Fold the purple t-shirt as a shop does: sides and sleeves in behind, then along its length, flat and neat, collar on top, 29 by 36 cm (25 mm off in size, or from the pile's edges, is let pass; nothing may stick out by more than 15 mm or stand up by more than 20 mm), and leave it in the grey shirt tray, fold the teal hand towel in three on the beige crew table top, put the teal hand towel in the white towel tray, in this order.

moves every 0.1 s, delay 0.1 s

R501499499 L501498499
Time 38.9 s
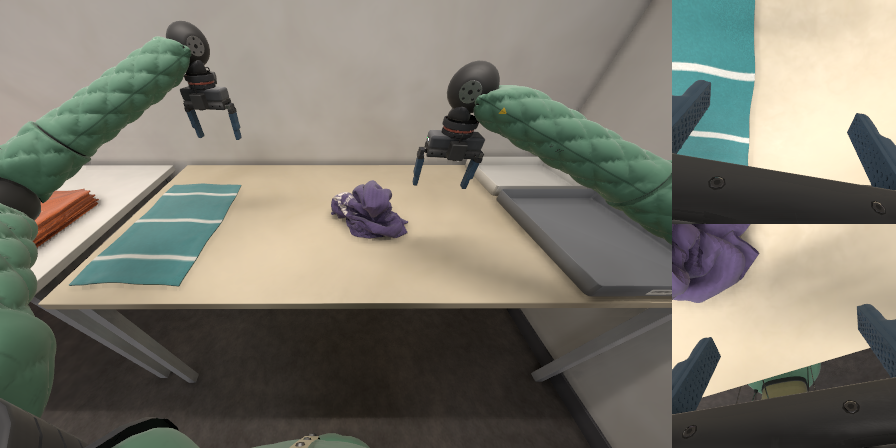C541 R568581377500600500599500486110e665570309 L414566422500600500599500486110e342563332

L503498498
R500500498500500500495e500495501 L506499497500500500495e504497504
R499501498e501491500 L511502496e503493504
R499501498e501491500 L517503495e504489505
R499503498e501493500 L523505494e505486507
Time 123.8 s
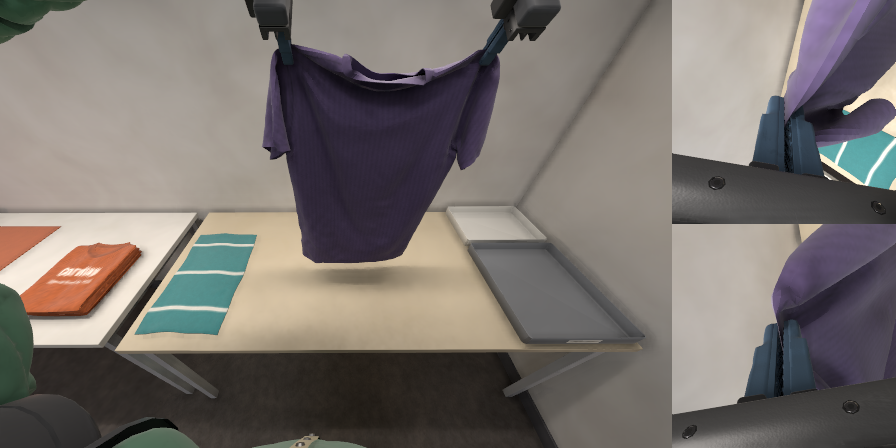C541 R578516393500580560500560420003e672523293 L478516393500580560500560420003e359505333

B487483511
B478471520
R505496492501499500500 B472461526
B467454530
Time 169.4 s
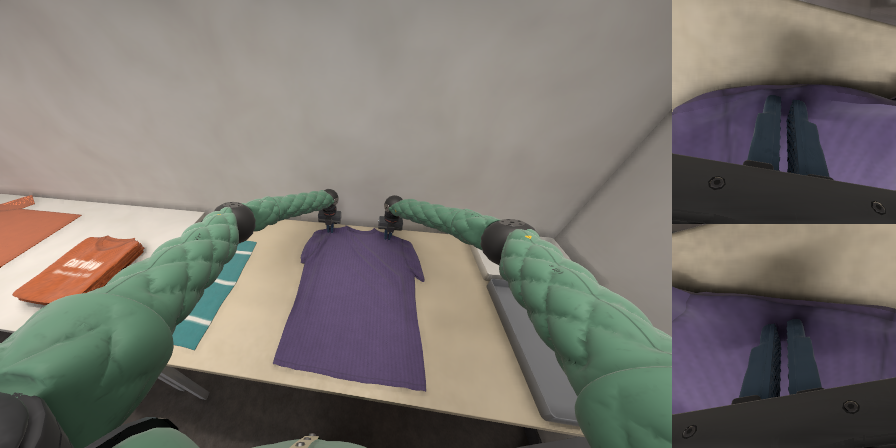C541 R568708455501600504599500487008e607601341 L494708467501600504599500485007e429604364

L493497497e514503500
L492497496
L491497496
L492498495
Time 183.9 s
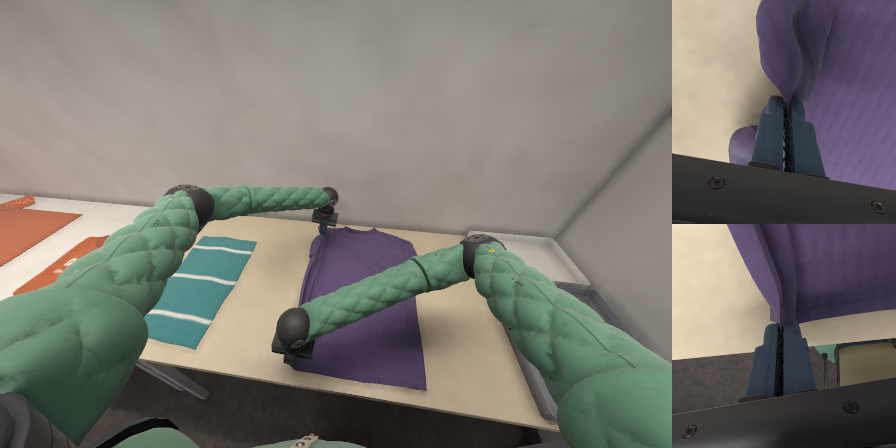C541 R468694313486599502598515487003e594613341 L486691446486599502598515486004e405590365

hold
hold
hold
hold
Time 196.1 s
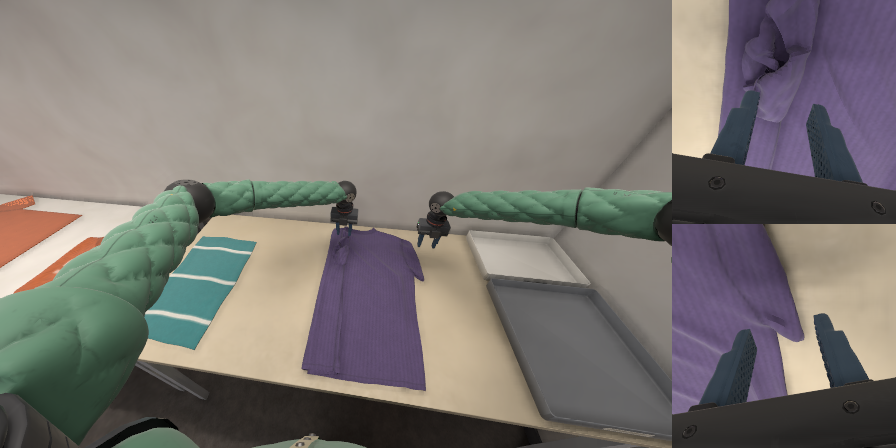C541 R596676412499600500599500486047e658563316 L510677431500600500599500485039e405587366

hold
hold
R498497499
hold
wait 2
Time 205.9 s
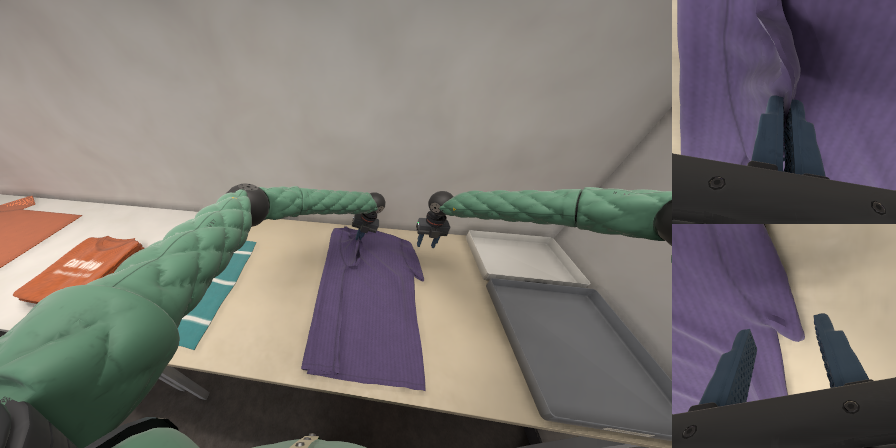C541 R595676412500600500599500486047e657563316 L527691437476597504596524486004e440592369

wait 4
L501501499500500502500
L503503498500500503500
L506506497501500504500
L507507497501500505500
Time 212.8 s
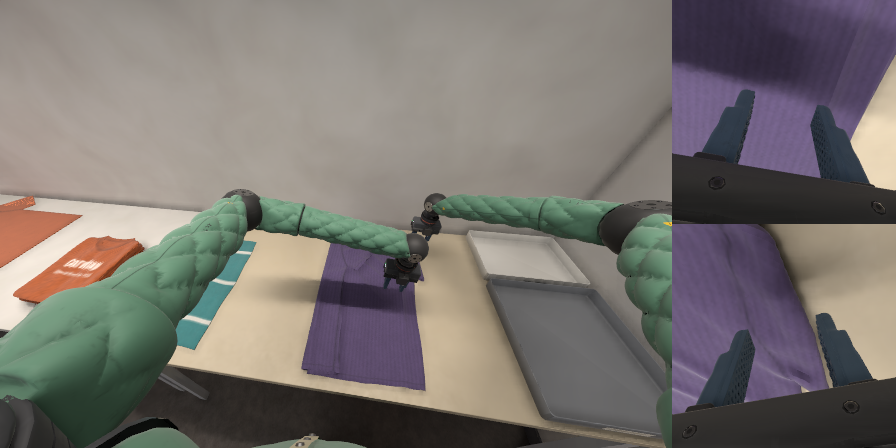C541 R594689429490600502599510486050e647575324 L553682363489599502598511485046e436596368

R499499500 L505499468500500498505e509507498
L505500467e509507498
L505501466499500499497
L505502465
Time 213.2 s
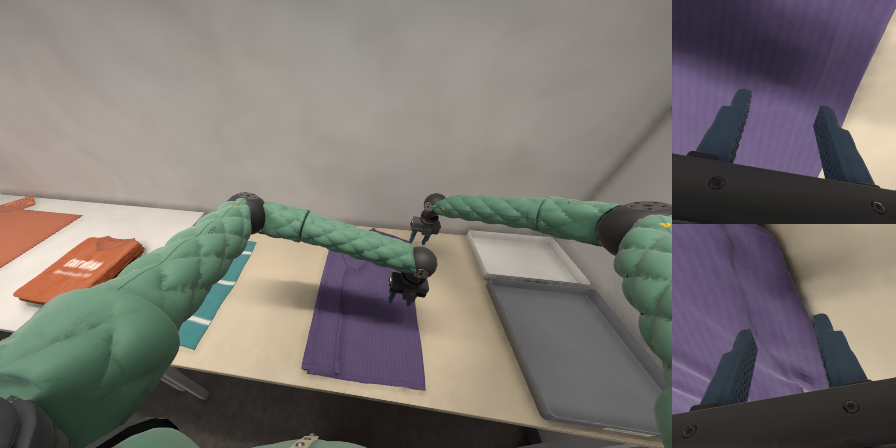C541 R594689429490599502598511486046e647576324 L555682350491600502598509485051e438598368

L504504463
L504505463500500499500
L505506461e513513495
L505506462500500499500e514512495
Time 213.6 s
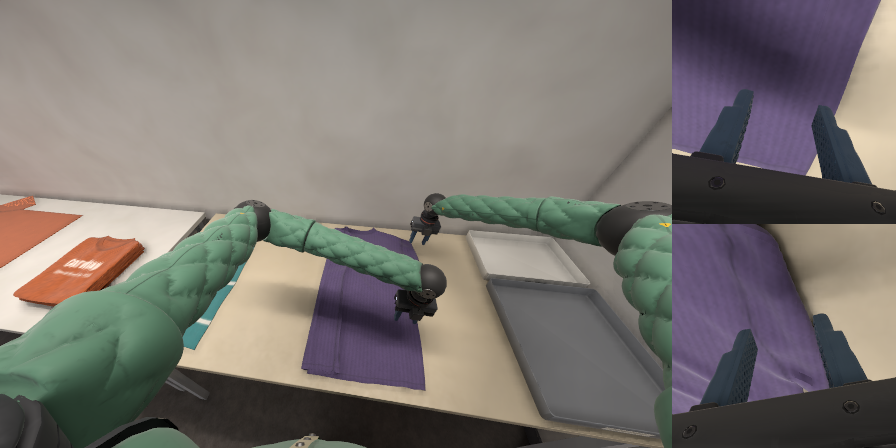C541 R594689429490599502598511486046e647576324 L558684335492600501599508485048e442603366

L505506462500500499500e513514494
L504507462500500499500e512515494
L504506464500500499500e513514494
L504506465e513515493
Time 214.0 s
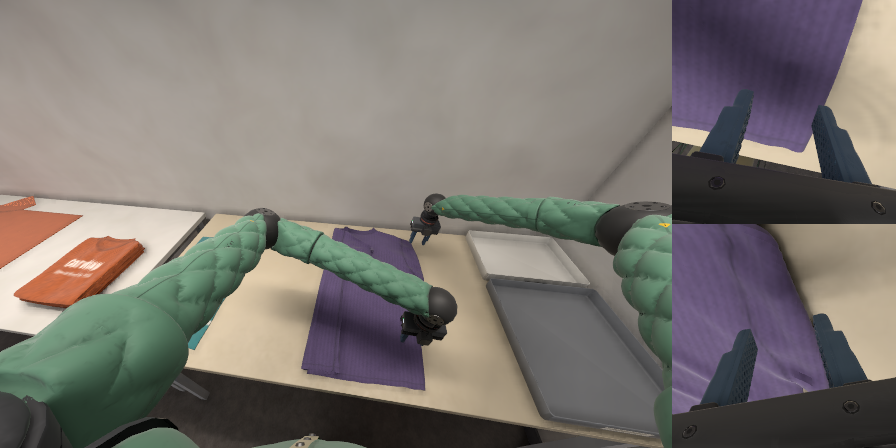C541 R594689429490599502598511486046e647576324 L560687320494600501599507485048e448608364

L504506467499500499500e512514493
L503507469
L502506473500500499500
L502505475
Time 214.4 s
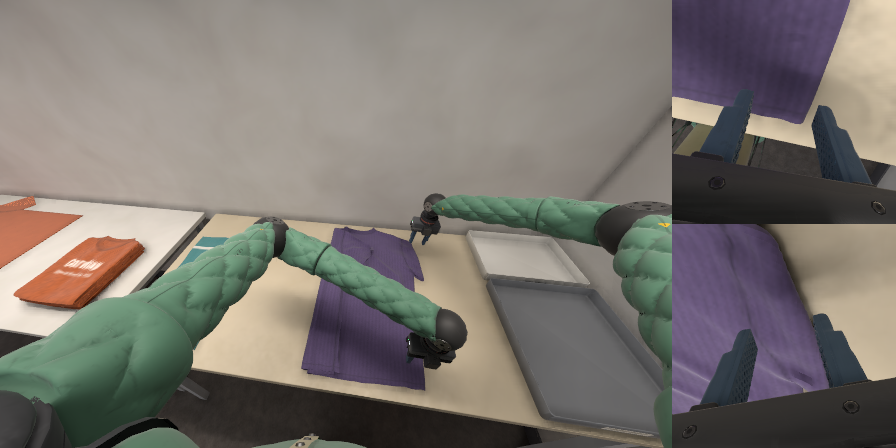C541 R594689429490599502598511486046e646576325 L562691307495600501599505485048e453614361

L502504480
L501503483
L500502487500500499500
L500501491
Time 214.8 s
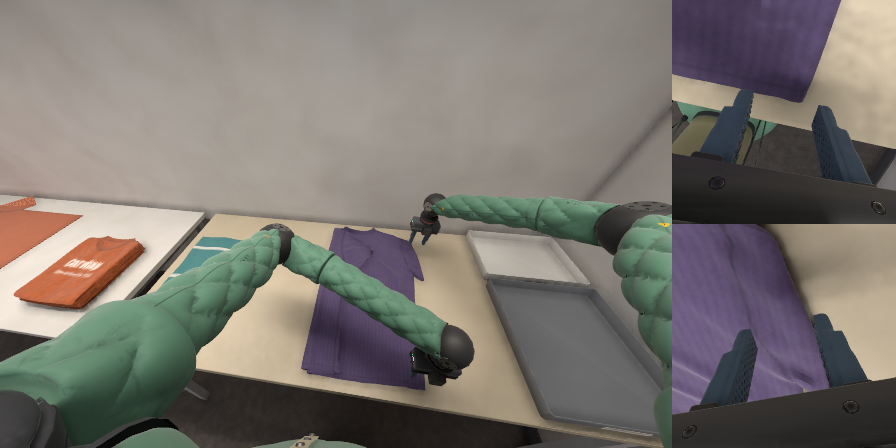C541 R594689430490599502598511486046e646576325 L562693299495600501599505485048e457618359

hold
hold
hold
hold
R500502499 L499502499
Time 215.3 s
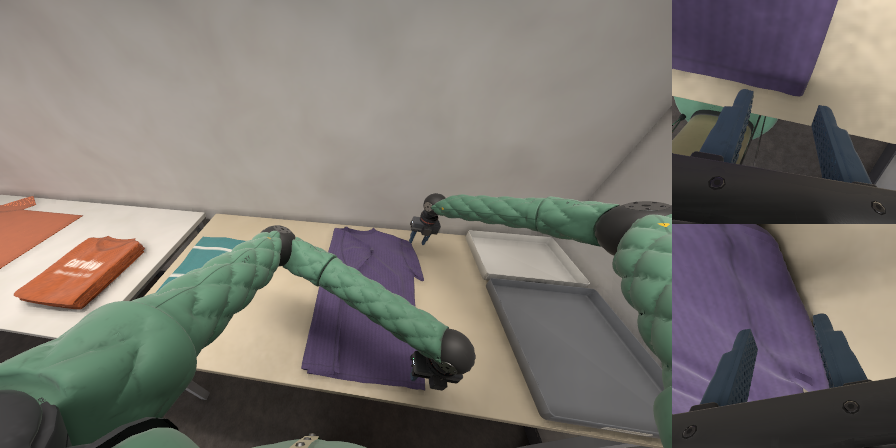C541 R594689430490599502598511486046e646576325 L563693298496600501599504485048e457619358

R499507499500500499500 L500506499
R499512499 L500510499e501502499
R498514500 L500511499
R499516499 L501513500
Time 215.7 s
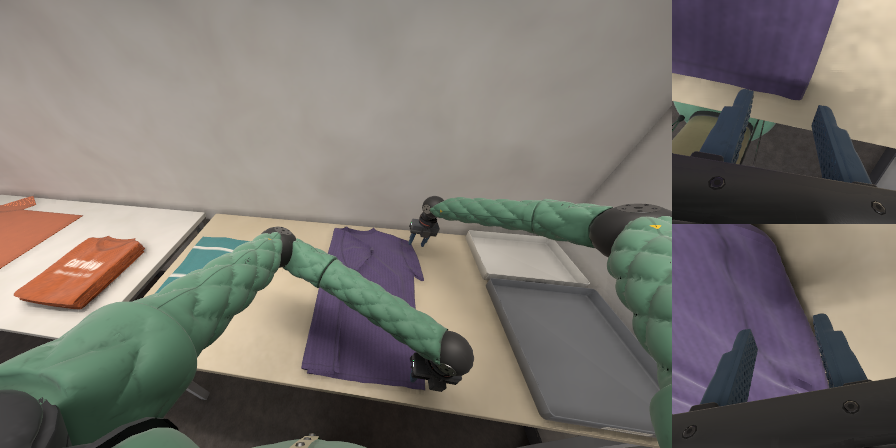C541 R594693430490600501599510486046e645578325 L563696298496600501599504485048e458620358

R499518499e485516508 L501515499
R499518499 L501516499
R498517500 L500515499
R499517500 L500514500
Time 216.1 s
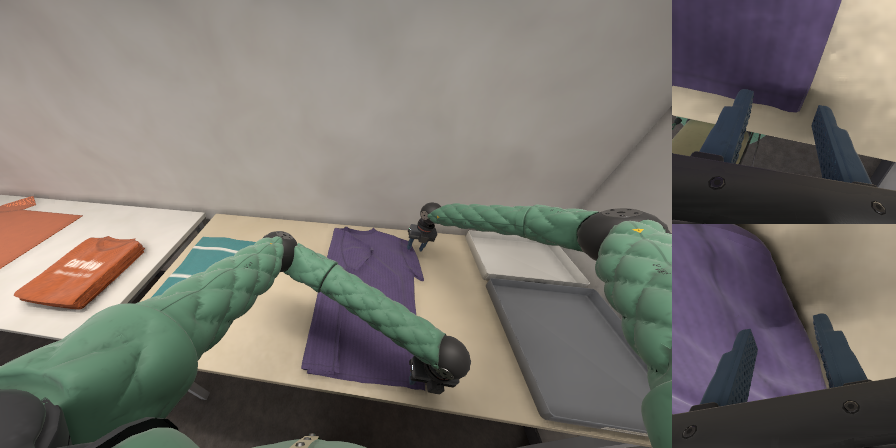C541 R593701430490600501599510486046e642582327 L564703298496600501599504485048e458623356

R499515499500500499500 L501513499
R499512499 L501511499
R498509499 L500508499
R499505499 L500503499
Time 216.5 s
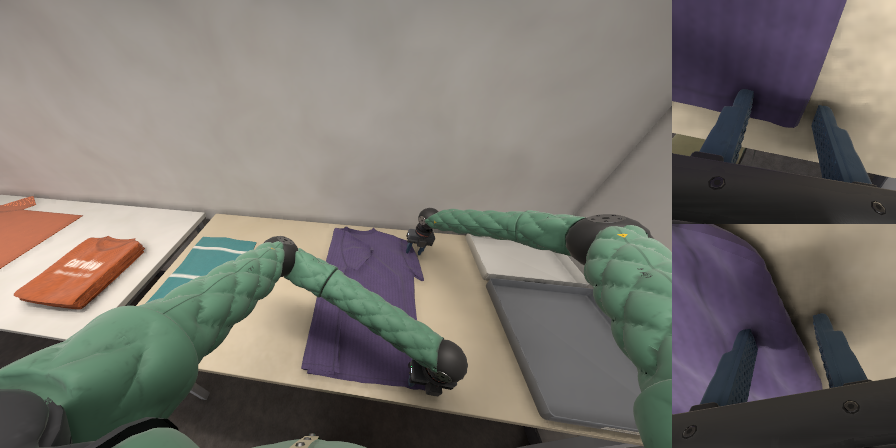C541 R594708430491600501599509486046e640586328 L564708298496600501599504485048e459626354

L499501499
hold
hold
R498501499500500501494 L498501499500500500494
R496501499500500501488 L496501500500500500488
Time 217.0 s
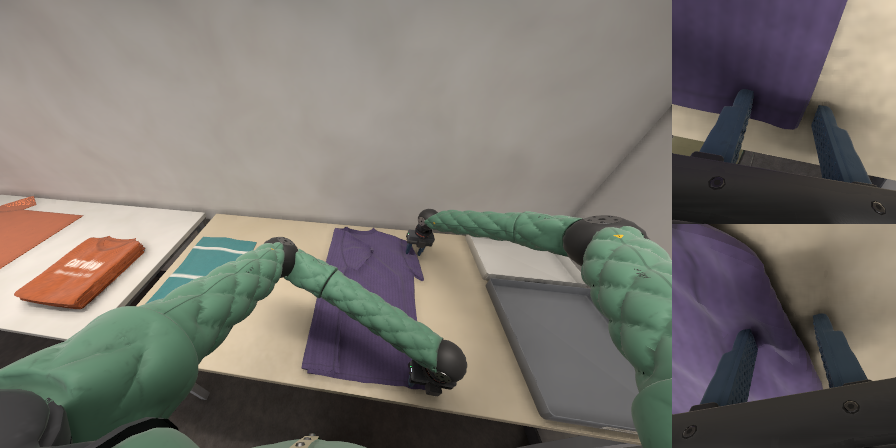C541 R594708430491600501599509486046e639587328 L565709298496600501599504485048e459627354

R495501499501500502500 L495501500
R494501500501500502492 L494501500500500501481e499497502
R495501500500500502500 L495501500
R494500500500500503490 L495501500500500501492
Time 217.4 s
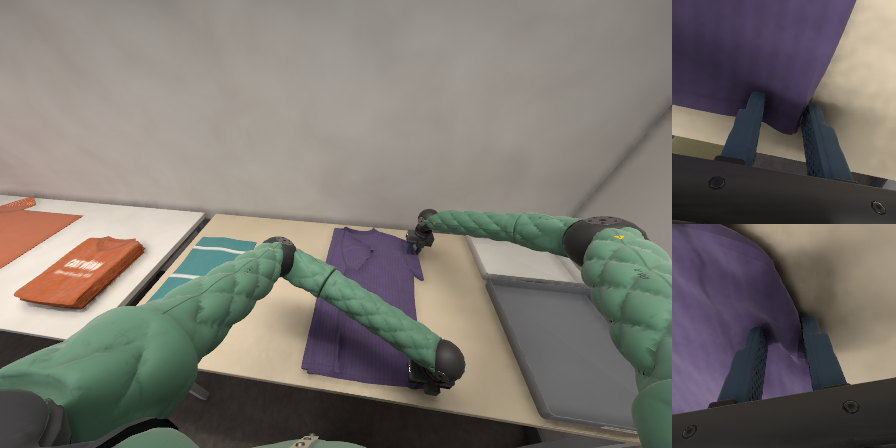C541 R593708431490599502598511486030e639588328 L563709299495600501599505486030e458626355

R494500499 L494501500500500501500
R496500499501500502497 L495501499500500502495
R495500499 L495501499
R496500499500500500494 L495501499501500502494
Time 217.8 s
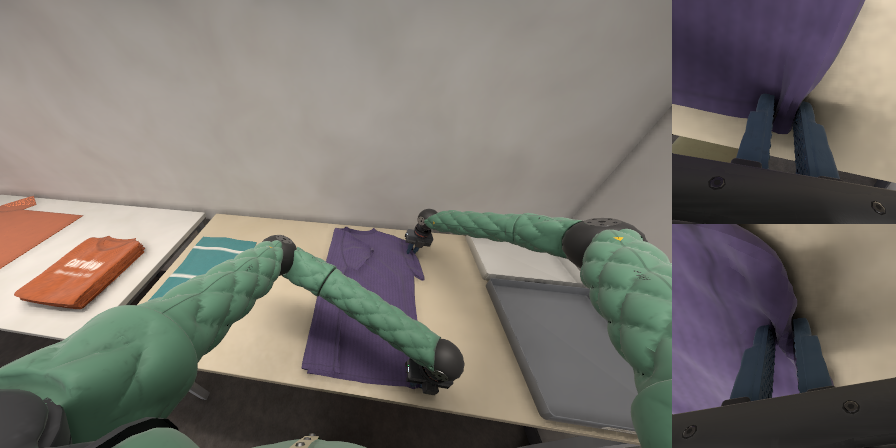C541 R591708431486599502598514486017e639588328 L562709299493600501599507486017e458625355

R495500499 L494500500501500502500
R496500499500500500496 L495501500500500503496
R496499499 L495501500500500504500
R496500499 L495500499501500504500
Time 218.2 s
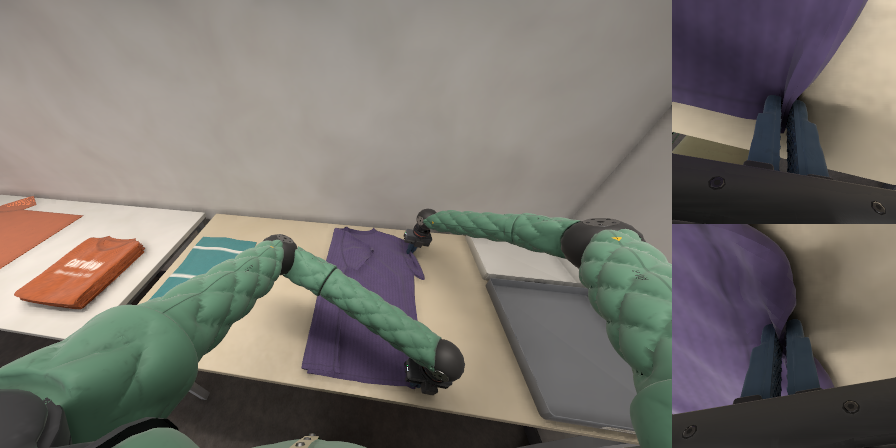C541 R589708431486599502598514486006e639589328 L561709299490600502598510486007e458625355

L495500499
R497499499
hold
hold
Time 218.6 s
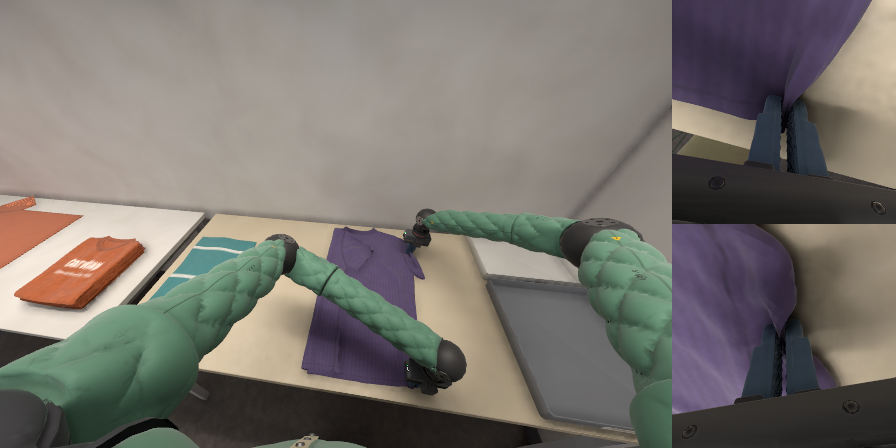C541 R588708431486599502598514486005e638589328 L559709299487599502598514486007e459624355

L498500499
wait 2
R499497499500500499500 L498498499
R498494499500500498500 L498496499500500498500
R497489500500500496500 L497493499499500496500
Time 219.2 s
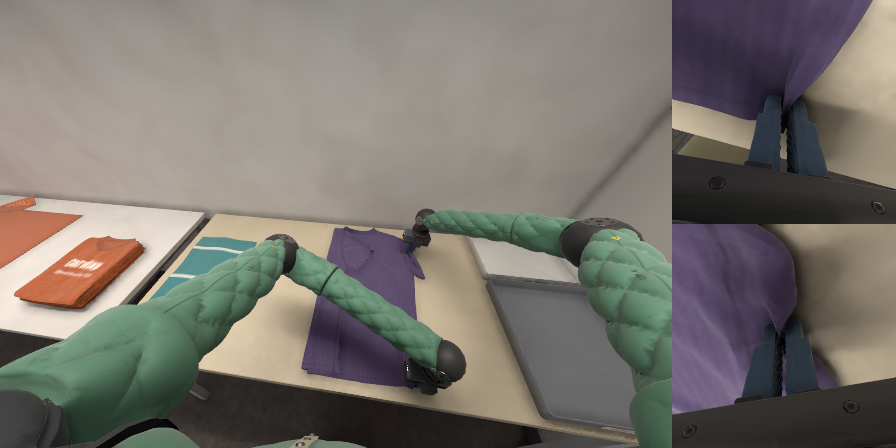C541 R588708431486599502598514486005e638588328 L559709299487599502598514486006e459624355

R496484500500500495500 L497489499499500495500
R495480499499500494500 L496487499499500495500
R494480500499500493500 L496486498499500494495e487494505
R493481501499500494500 L496487499500500494500
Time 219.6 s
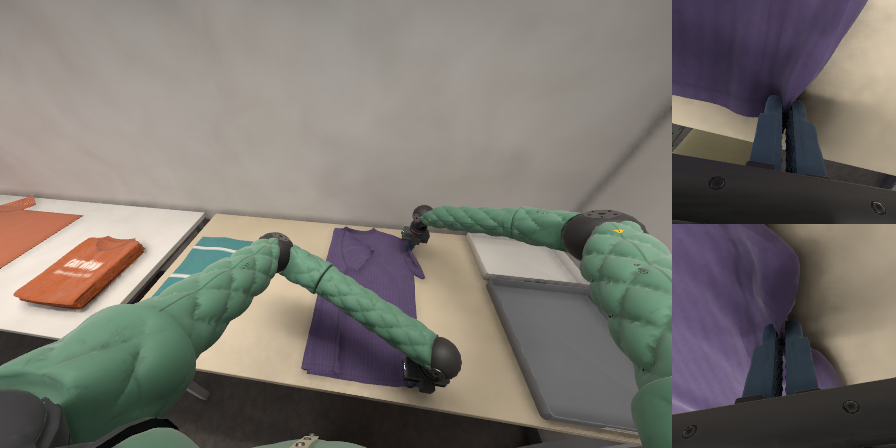C541 R587703431492600501599508486005e638584330 L558705299493600501599507486005e454624356

R493484500499500494500 L496488500500500494500
R492484501499500494500 L495490499499500494500
R490486501499500494500 L493491499499500495500
R488487501499500495500e481496512 L490492500499500495500
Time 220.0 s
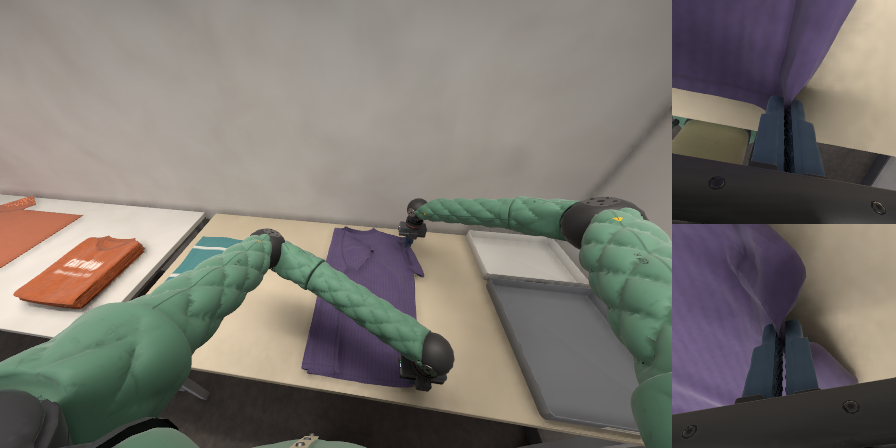C541 R584696432501600500599499486005e635578333 L557700299501600500599499486003e448622358

R485487501499500495500e479496513 L489491500499500494500
R483488501500500495500e477497515 L488492500499500494500
R483488501500500494500e478500513 L488493499499501495500
R485490501499500495500e478502512 L489494500500500496500
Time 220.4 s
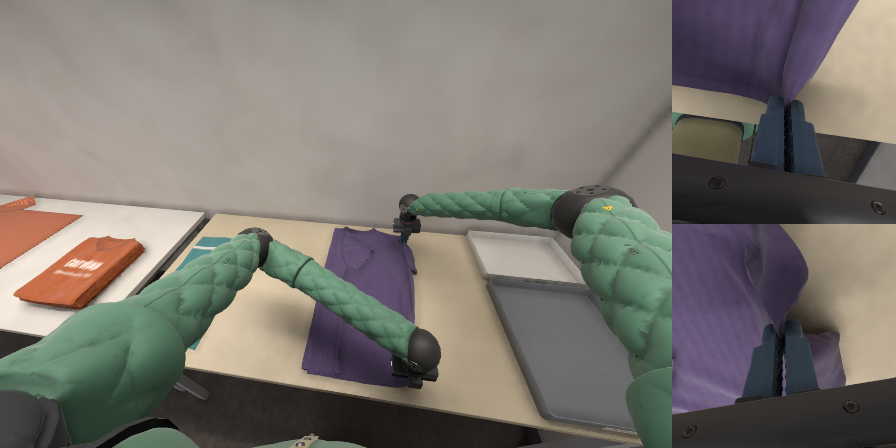C541 R579692433508600499599492486005e630573337 L553697299509600499599491486003e440621358

R487491501499500496500 L490494500500500496500
R491493501500500497500 L493496499
R493494500500500498500 L495497499499500498500
R497496499 L497498499500500499500
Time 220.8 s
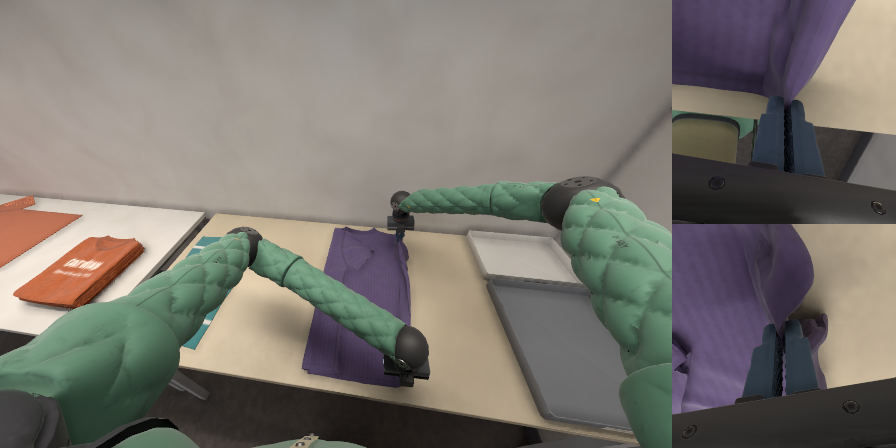C541 R575689433514599498598486486005e626571340 L550695299514599498598486485003e434621358

hold
L499499499
hold
hold
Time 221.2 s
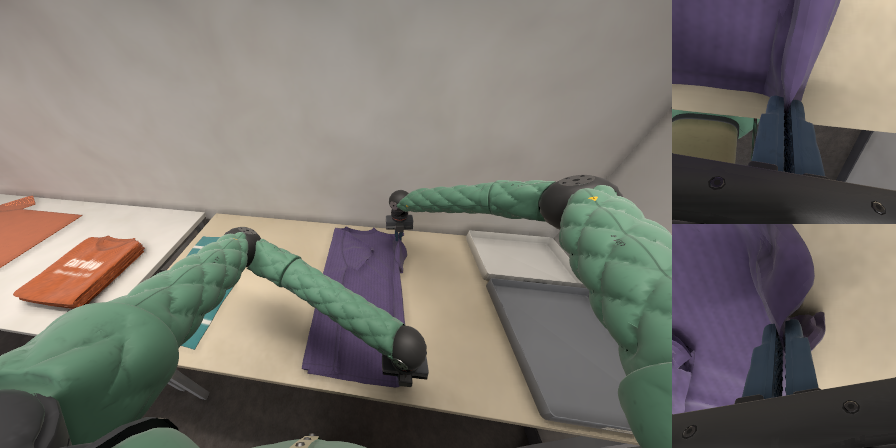C541 R574688433514599498598485486005e625571340 L549695299515599498598485485003e432621358

hold
hold
hold
hold
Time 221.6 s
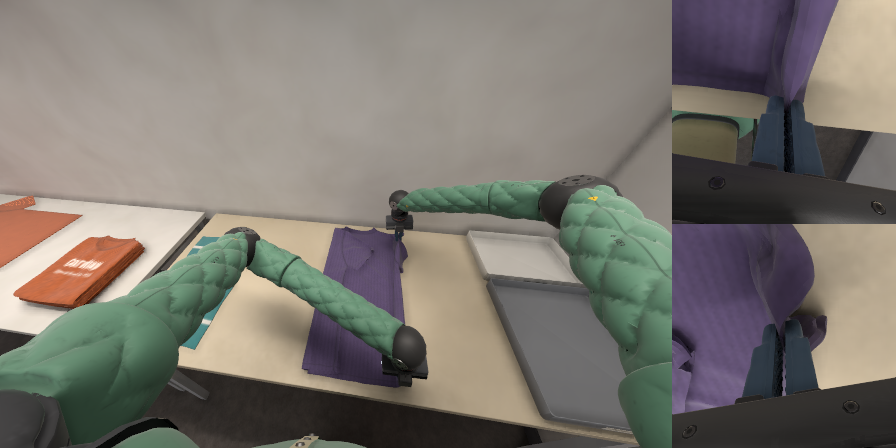C541 R574688433514599498598485486005e625571340 L549695299515599498598485485003e432621358

hold
hold
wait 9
R497498499500500499500 L498499499500500499500
R495499500500500498500 L496499499500500498500
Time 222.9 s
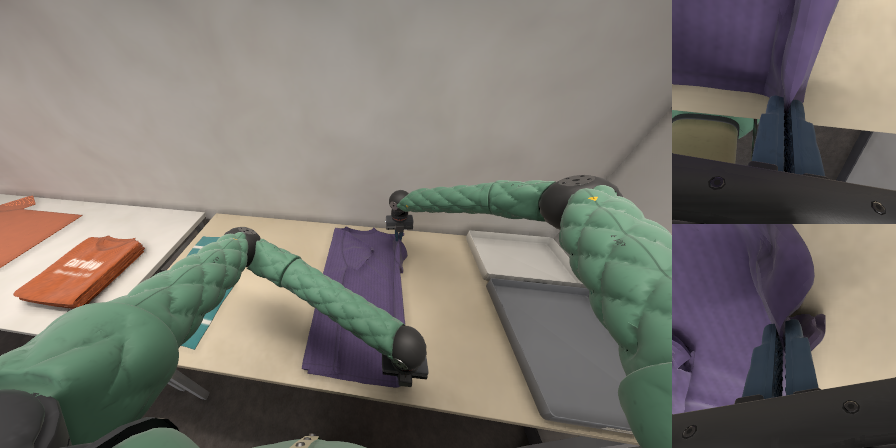C541 R574688433514599498598485486005e625571340 L549695299515599498598485485003e432621358

R491499500500500497500 L493499499499500497500
R488499501500500496500 L491498500499500496500
R485499501500500495500 L488498501499500496500
R484500502499500495500 L487499501500500495500e475497498
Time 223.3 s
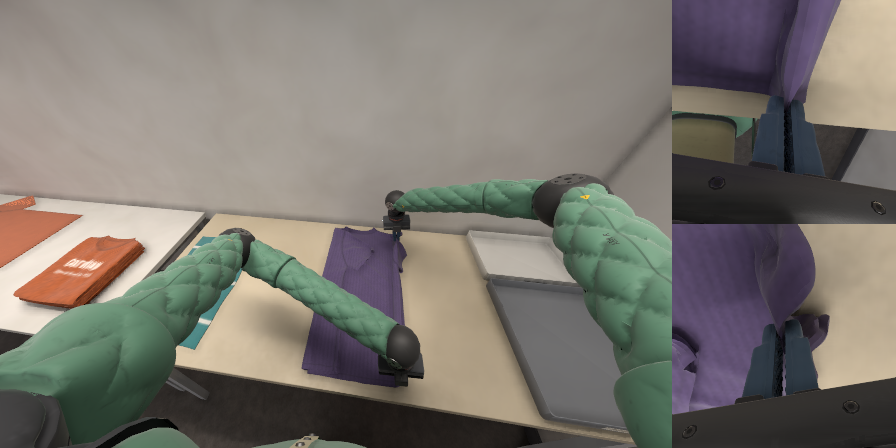C541 R571689434518598498597482486005e621571342 L547695300518598497597481486003e427621358

R483500502499500494500 L486499500500500494500e472497497
R482501502499500494500 L485499500499500494500e469497496
R481501502500500494500 L484499500499500494500e468497495
R482501502500500494500 L484498500499500494500
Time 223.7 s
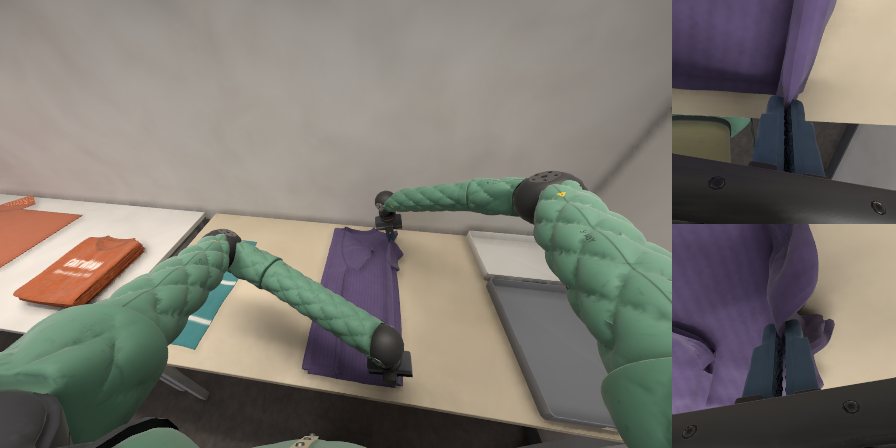C541 R565690435525597496596474486005e613571346 L542695300526597496596474486003e418621356

R484500502500500494500 L486498500499500494500
R484501501499499495500 L487499501499500495500
R485503501499500495500 L487501500499500495500
R485504501499500495500 L487502500500500495500
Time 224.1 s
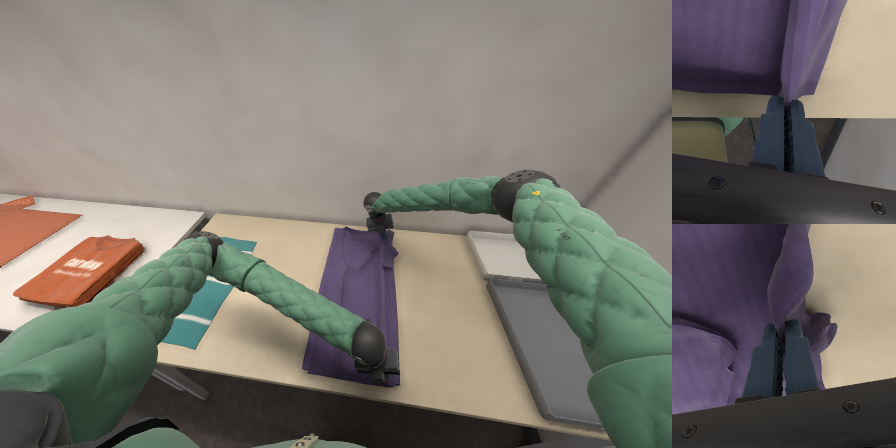C541 R558691436533594496593467487005e604572349 L537695301533594495593466486003e406621353

R485506501500500495500 L486504501500500496500
R485507500500500496500 L486506501499500496500
R484509500500500496500 L486508500499500495500e475495492
R485510500500500496500 L485510500500500495500e475496491
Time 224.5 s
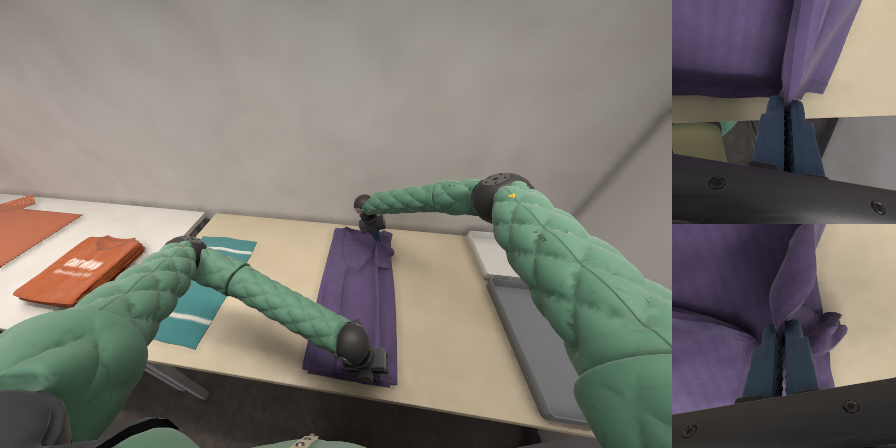C541 R552694437539592495591460487005e595576352 L531697302539592494591460487003e396621349

R484510500500500496500 L486510500500500496500e477498490
R486510500500500496500 L487510500499500497500
R488508500500500496500 L489508500499500497500
R491507499500500497500 L491507500500500497500
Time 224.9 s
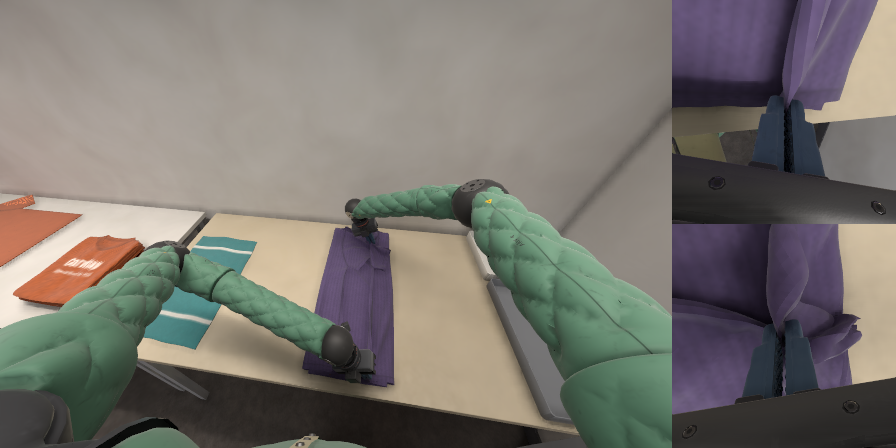C541 R546698438544589494588455487005e585581353 L525701302545589494588455487003e386621344

R494504499500500498500 L494506499500500498500
R497502499 L497504499
R499501499
hold
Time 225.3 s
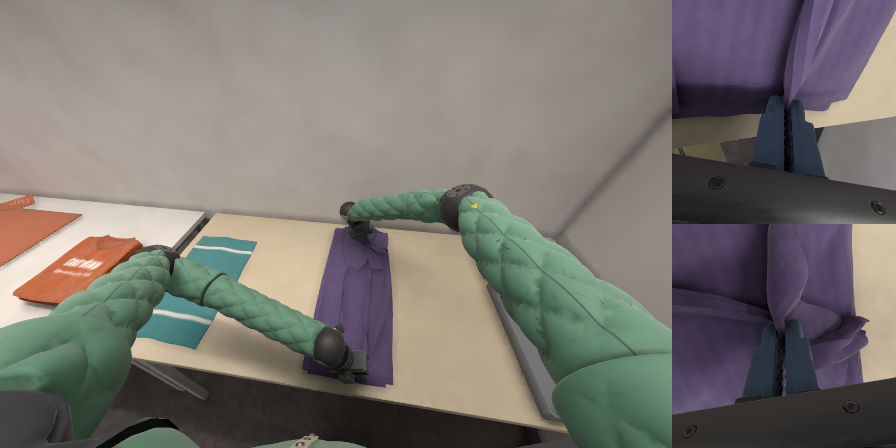C541 R543701438547588494587452487005e580584354 L522704303547588493587452487003e382622341

hold
hold
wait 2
R502498498 L502499498
R503498498
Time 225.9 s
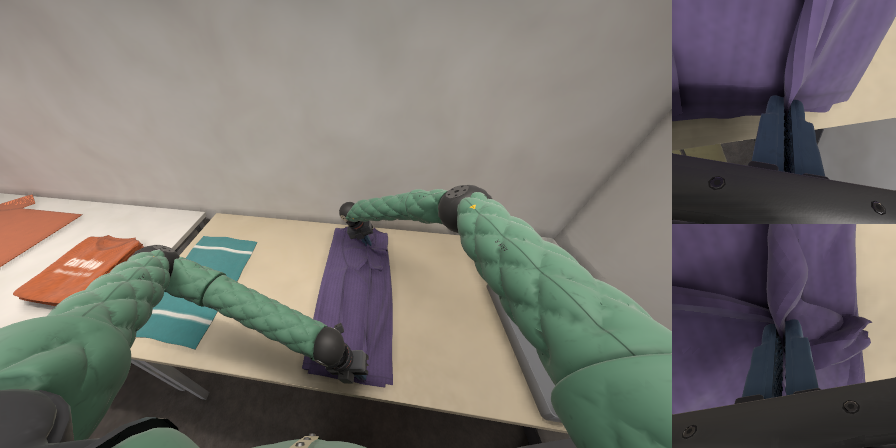C541 R543702438547588494587452487005e579584354 L522704303547588493587452487003e381622341

hold
L501500499
hold
hold
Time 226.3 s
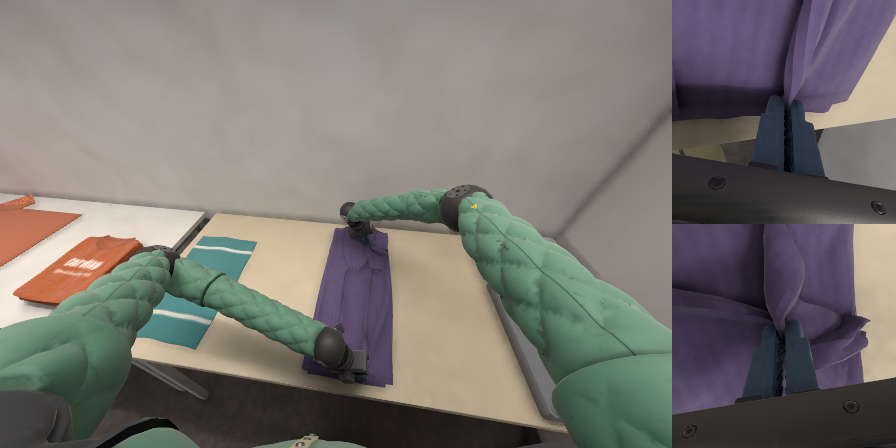C541 R543701438547588494587452487005e580584354 L522704303547588493587452487003e382622341

hold
R500498499500500500508 L500498499500500500514
R499497499500500500521 L499497499500500500523
R498496499 L498497499
R498495499500500500521 L498496499
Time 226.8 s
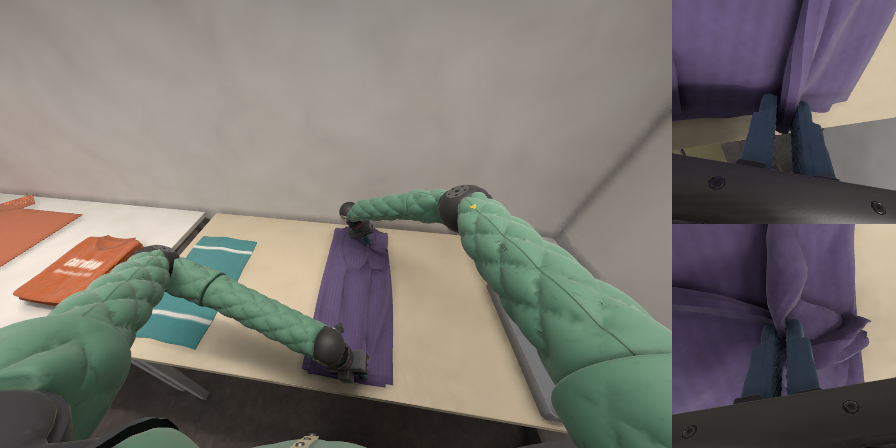C541 R543701438547588494587452487017e579584354 L522704303547588493587452487024e381622341

R498493499500500501500 L497494499
R497491499500500502500 L497492500501500502500
R497488498501500503500 L496491500501500504500e503487510
R496487498501500505500 L495489500501500505503
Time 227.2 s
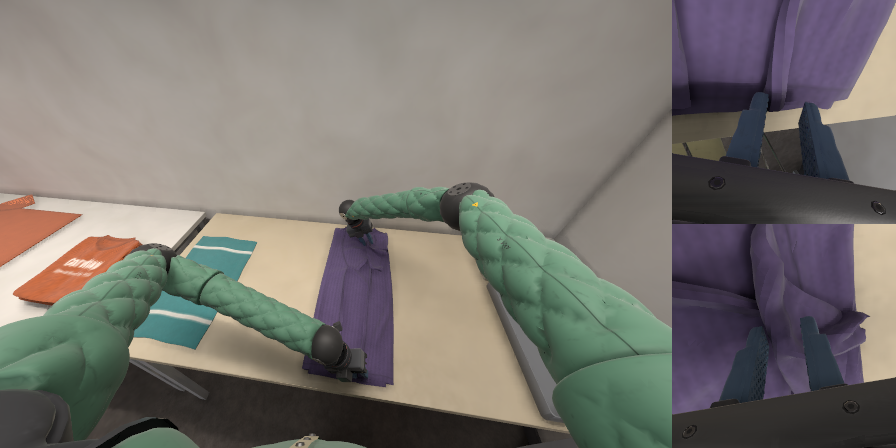C541 R541699438546589494588454488027e580582354 L521701303546589494588454487026e380620341

R497484499501500506500 L494487501501500506500
R495484498501500507503 L493486501501500507500
R496485497501500507500 L493486501501500507500
R497487497500500506503 L492487502501500506500
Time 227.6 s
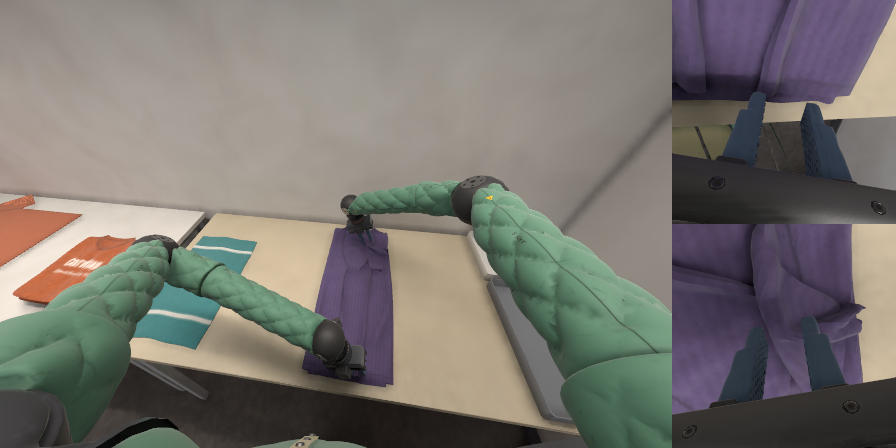C541 R539693438538592495591461487030e585578354 L518697304538592495591461486029e382616345

R499488497500500506500 L490488502501500506500
R501490496501500506500 L487489503501500506500e499481509
R504491494501500506500 L485489504500500506500
R506491493501500506503 L482489505501500506500
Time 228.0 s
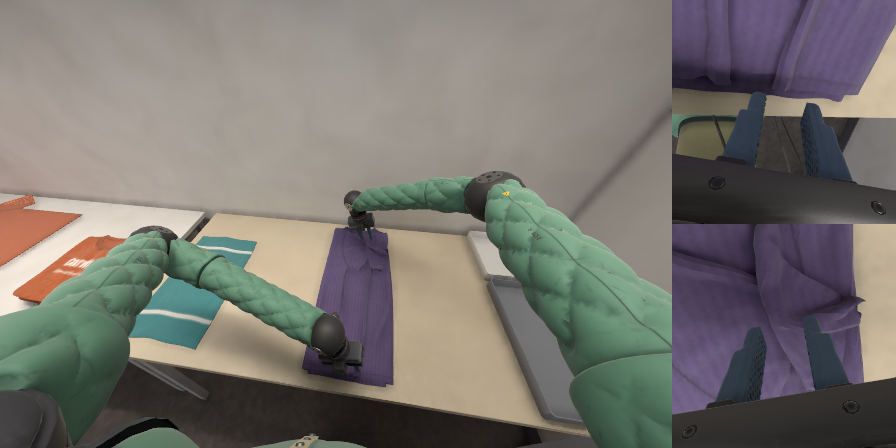C541 R539689437531595496594469487031e592575353 L513692306531595496594469486029e382610348

R507490492501500507500 L478488506501500507500
R509490491501500507500 L474488506501500507500
R510490490501500507500 L473488507501500507500e484474501
R511490490501500506503 L471489508501500507500
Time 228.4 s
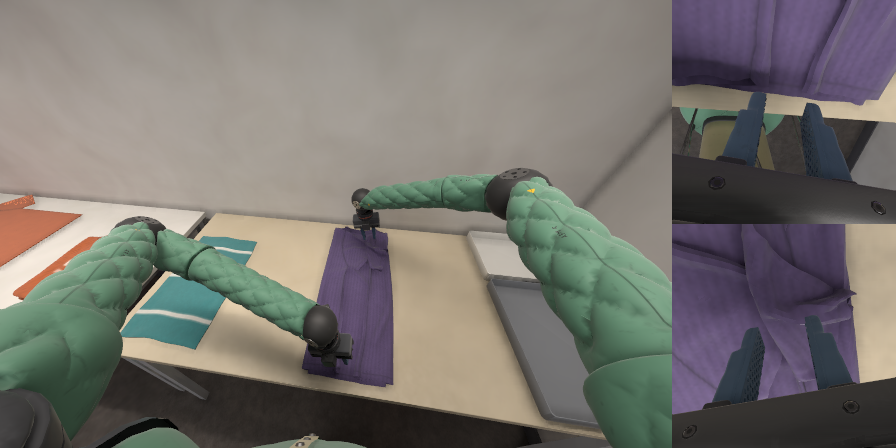C541 R541686434522598497597478486034e602572350 L503687309522597497596477486029e377603349

R513491490501500506500 L471487509501501507500
R513492489500500506500 L470489509501500507500
R513492489500500506500 L470489509501500506500
R513492490501500506503 L471489508501500506500e481478493
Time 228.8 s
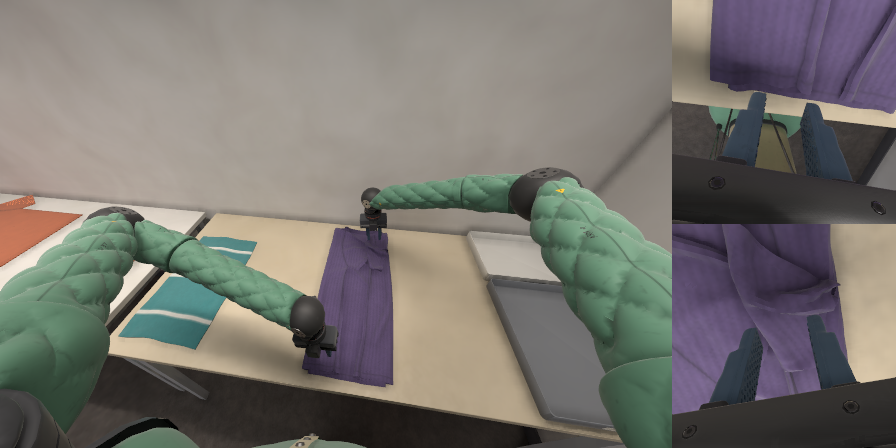C541 R546683430513599498598487486037e613570347 L490683313513599499598487486029e369594347

R513493490501500506500 L473490507501500506500e482477495
R512493490501500506500 L475491507500500506500
R512494491500500505500e512503494 L476492507500500505500
R511494492500500504500 L478492507501500504500
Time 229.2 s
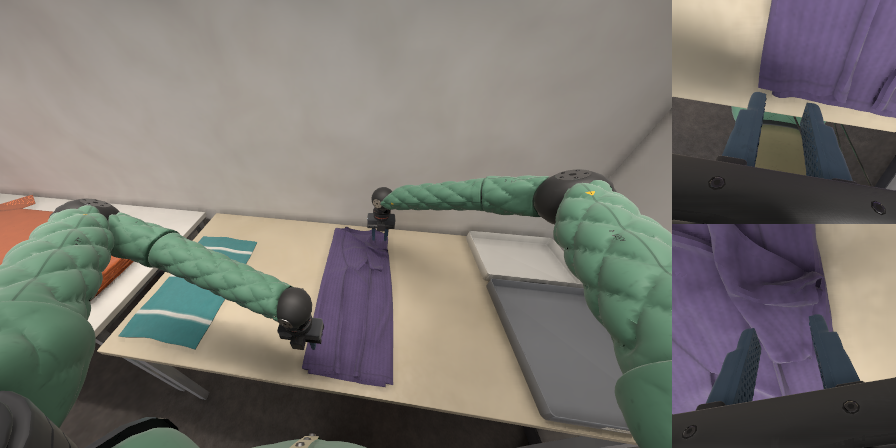C541 R551681427505600500599495486040e623568342 L479679317506600499599494485029e361586344

R509495493500500503500 L481493505501500504500
R508495494500500503504 L485494504
R506497495 L490496502500500503500
R504498497 L494497501
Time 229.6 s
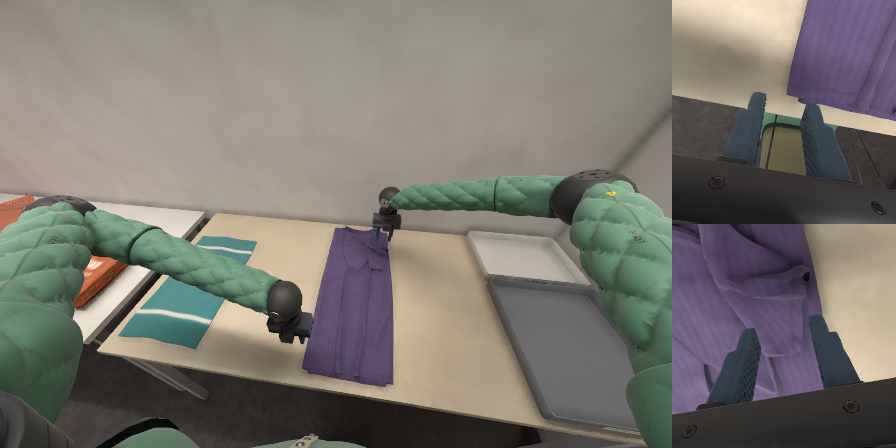C541 R554679425501600500599499486042e629567339 L472677319502600500599498485029e355581340

R502498498 L498498500
hold
R501498499501500501500
hold
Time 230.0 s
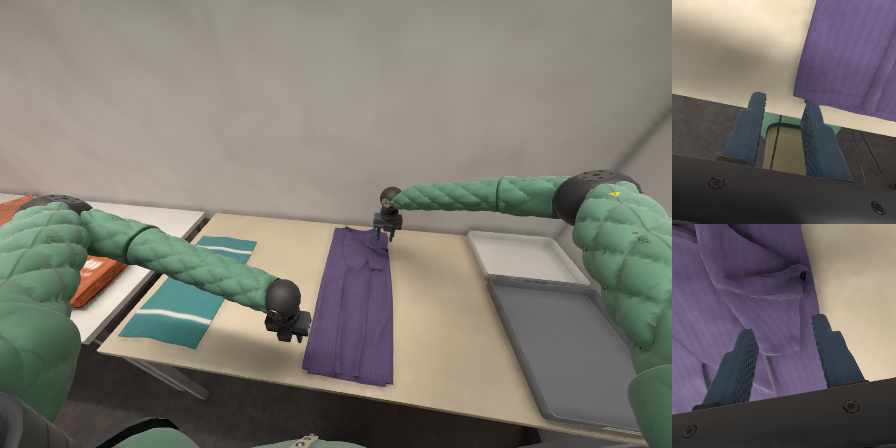C541 R555679424500600500599500486044e630567338 L470676320500600500599500485029e353581339

hold
hold
R502502499
R503505500
R506511502
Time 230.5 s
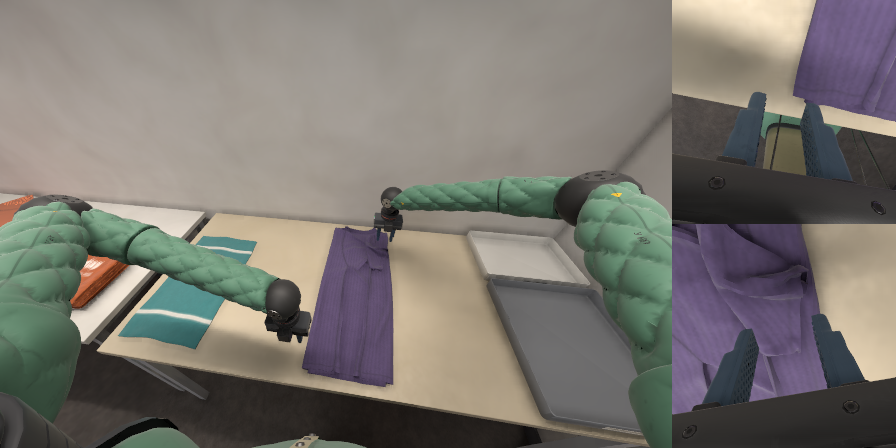C541 R555679424500600501599500486044e631567338 L470676320500600500599500485029e354581339

R507515503
R509519503
R509519503
R508518503
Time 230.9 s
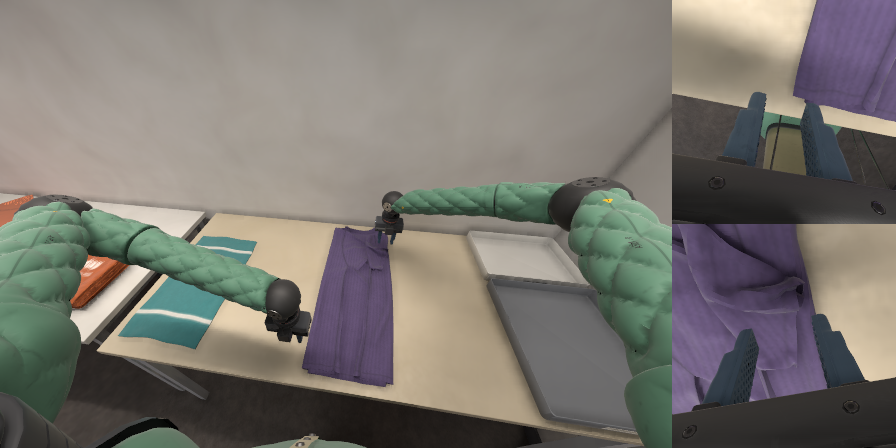C541 R557685426500600500599500486044e630571338 L470676320500600500599500485029e354581339

R505518502
R503517501
R502515501
R502515499
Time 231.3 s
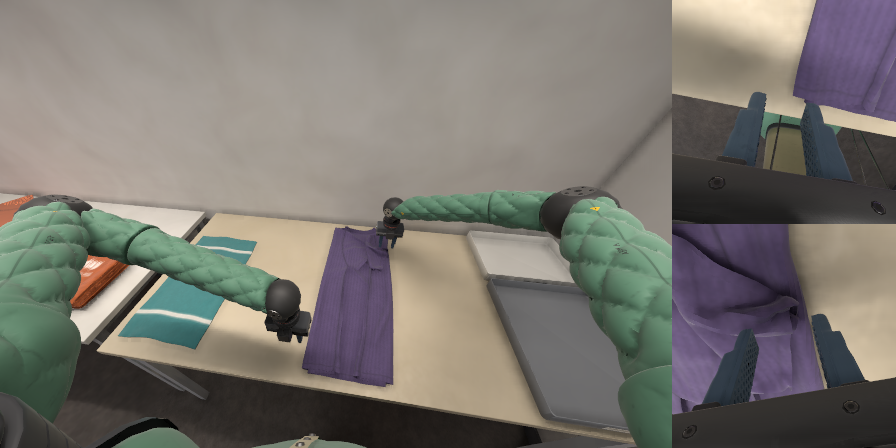C541 R560693427500600500599500486044e628577338 L470676320500600500599500485029e353581339

R502516499
R502514499
R501513499e485513506
R501509499e486510506
